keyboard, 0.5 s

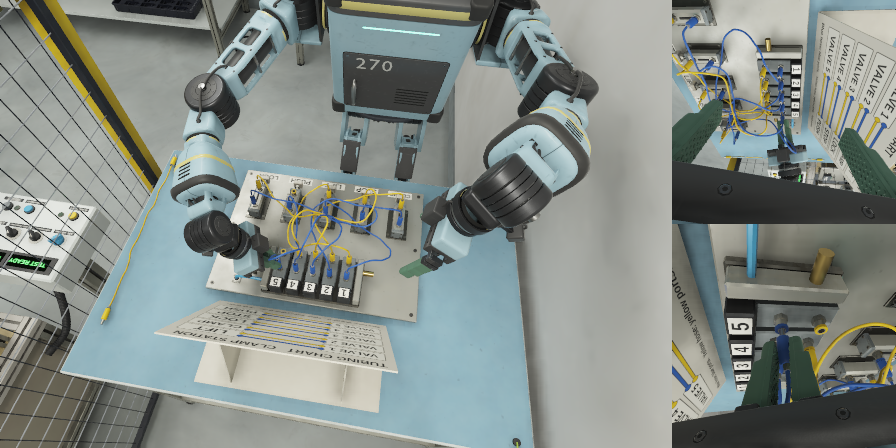R -138 817 384, 49 86 11, -21 0 98, 11. L 149 569 305, -35 93 14, -40 -1 -92, 110. Base. Camera 911, 1 86 51, 100 -1 0

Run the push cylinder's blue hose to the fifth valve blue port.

R> f7 x11
